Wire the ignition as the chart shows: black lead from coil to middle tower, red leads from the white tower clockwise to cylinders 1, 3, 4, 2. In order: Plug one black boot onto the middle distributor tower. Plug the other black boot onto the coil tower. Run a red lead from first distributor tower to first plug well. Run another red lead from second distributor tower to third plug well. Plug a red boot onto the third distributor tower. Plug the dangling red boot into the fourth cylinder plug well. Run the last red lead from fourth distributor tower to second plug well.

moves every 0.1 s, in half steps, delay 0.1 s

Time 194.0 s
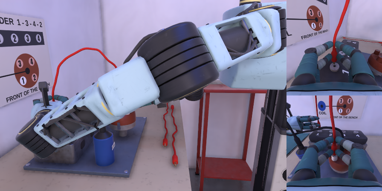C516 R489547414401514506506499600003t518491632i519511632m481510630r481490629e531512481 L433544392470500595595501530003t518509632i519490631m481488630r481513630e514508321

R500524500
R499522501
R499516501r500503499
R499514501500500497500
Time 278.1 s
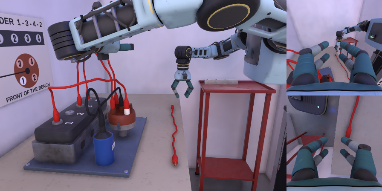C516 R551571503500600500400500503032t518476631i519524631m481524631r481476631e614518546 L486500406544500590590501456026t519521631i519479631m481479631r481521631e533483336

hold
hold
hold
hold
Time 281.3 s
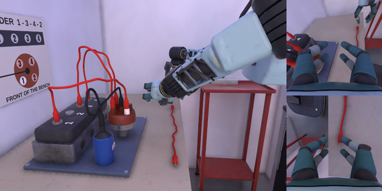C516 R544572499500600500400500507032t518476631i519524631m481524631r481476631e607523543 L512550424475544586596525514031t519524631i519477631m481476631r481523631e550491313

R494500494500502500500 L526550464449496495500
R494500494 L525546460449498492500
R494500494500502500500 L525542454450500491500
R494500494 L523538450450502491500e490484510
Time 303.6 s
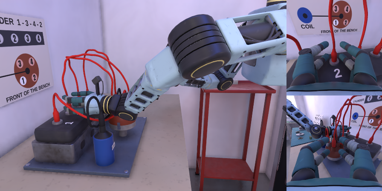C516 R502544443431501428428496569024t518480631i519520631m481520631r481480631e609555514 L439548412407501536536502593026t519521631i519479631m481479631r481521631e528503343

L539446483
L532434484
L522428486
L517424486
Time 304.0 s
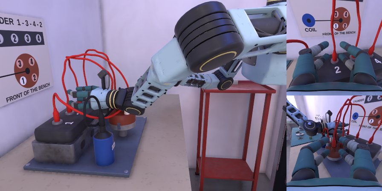C516 R502544443431501428428496569024t518480631i519520631m481520631r481480631e609555514 L445542409407500536536502593025t519521631i519479631m481479631r481521631e530499336

L514422486
L515420484
L514420483500502500500
L515422479500504500500
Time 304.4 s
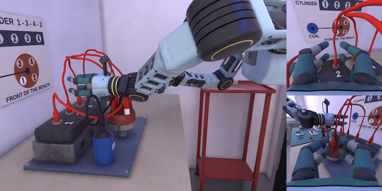C516 R502544443431501428428496569024t518480631i519520631m481520631r481480631e609555514 L447531407406500535535502594025t519521631i519479631m481479631r481521631e534493331

L518426476500508500500
L522428474501514501500
L525432474501518501500
L525436474501522501500
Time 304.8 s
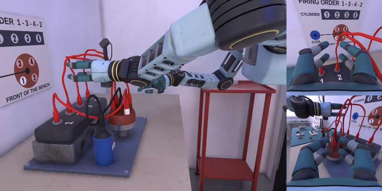C516 R502544443431501428428496569024t518480631i519520631m481520631r481480631e609555514 L449518403408500539539502592025t519521631i519479631m481479631r481521631e541489321

L522444477501520501500
L518458481501518501500
L513470487501512501500
L507482493501508501500
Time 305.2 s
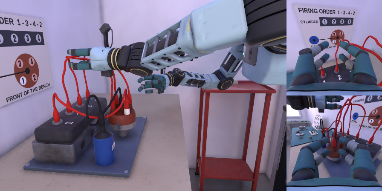C516 R502544442431501428428496569024t518480631i519520631m481520631r481480631e609555514 L453510399413500549549501587025t519521631i519479631m481479631r481521631e548489315

hold
hold
hold
hold
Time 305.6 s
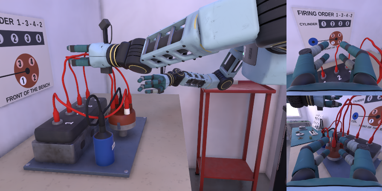C516 R502544442431501428428496569024t518480631i519520631m481520631r481480631e609555514 L453508399414499551551501586025t519521631i519479631m481479631r481521631e549490314

R499502496
R493504490499498499500
R481510479497498497500
R470514468494498497500
R463516458494500497500
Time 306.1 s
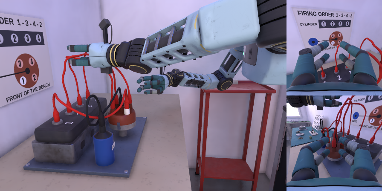C516 R500545441431501427427497569024t518480631i519520631m481520631r481480631e606555512 L453508399414499551551501586025t519521631i519479631m481479631r481521631e549490314

R456514451
R457510450497500497500
R457506452 L504498501
R467502462
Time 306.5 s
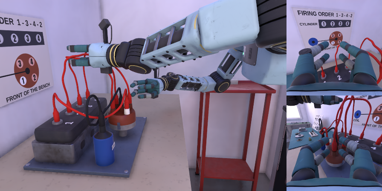C516 R494547434431500427427499569024t518480631i519520631m481520631r481480631e601556506 L453508399414499551551501586025t519521631i519479631m481479631r481521631e549490315

R478500473 L504498501
R490498485
hold
hold
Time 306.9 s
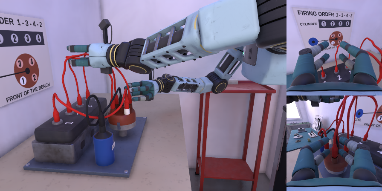C516 R489548429431500427427500569024t518480631i519520631m481520631r481480631e596556502 L453508399414499551551501586025t519521631i519479631m481479631r481521631e549490314

hold
hold
Rt500505500i500495500m500495500r500505500
hold
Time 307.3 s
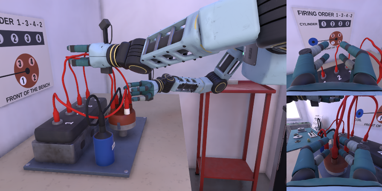C516 R489548429431500427427500569024t518480631i519520631m481519631r481480631e595556502 L453508399414499551551501586025t519521631i519479631m481479631r481521631e549490314

Rt500505500m500495500r500505500
Rt500505500i500495500m500501500r500505500
Rt500505500m500501500r500505500
Rt500505500i500495500r500501500
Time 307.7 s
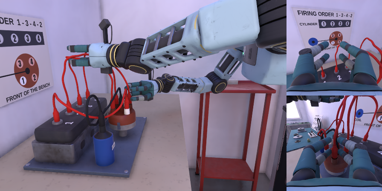C516 R489548429431500427427500569009t518488631i519513631m481518631r481486631e595556502 L453508399414499551551501586025t519521631i519479631m481479631r481521631e549490314

Rt500505500i500495500
Rt500505500i500495500
Rt500505500i500494500
Rt500506499i500493499
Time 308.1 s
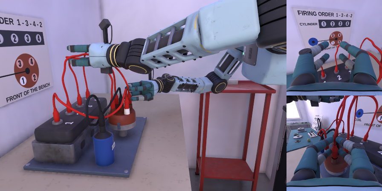C516 R489548429431500427427500569004t518492632i519511632m481518631r481486632e596556502 L453508399414499551551501586025t519521631i519479631m481479631r481521631e549490314

Rt500507499i500497499
Rt500511495i500484493m500486495r500514495
Rt500519489i500472484m500473487r500527486
Rt500526483i500462474m500465479r500535478
Rt500526484i500463475m500466480
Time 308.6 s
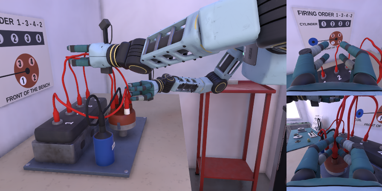C516 R489548429431500427427500569002t518493632i519511632m481515631r481489631e596556502 L453508399414499551551501586025t519521631i519479631m481479631r481521631e549490314

hold
Rr500533479
hold
hold
R503498503
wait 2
R501504504
R501508504
R501516504
R503522503
R503526503
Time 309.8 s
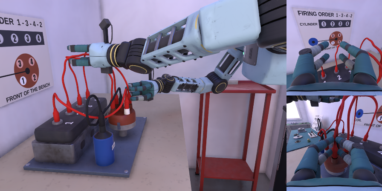C516 R489548429431499427427500569002t518493632i519511632m481515631r481489631e596556501 L453508399414499551551501586025t519521631i519479631m481479631r481521631e549490314

R500528503
hold
R500524503
hold
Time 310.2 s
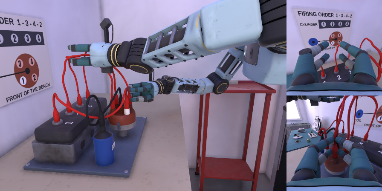C516 R489549429431498427427500569002t518493632i519511632m481515631r481489631e596556500 L454508399414499551551501586025t519521631i519479631m481479631r481521631e549490315

hold
R500518503
R500512503
R499508501
R499502501
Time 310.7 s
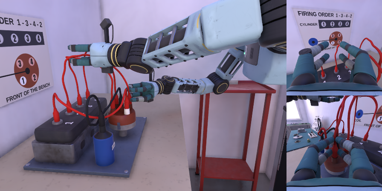C516 R489549429431498427427500569002t518493632i519511632m481515631r481489631e596556500 L454508399414499551551501586025t519521631i519479631m481479631r481521631e549490315

R500498503
R500494503
hold
R500496503
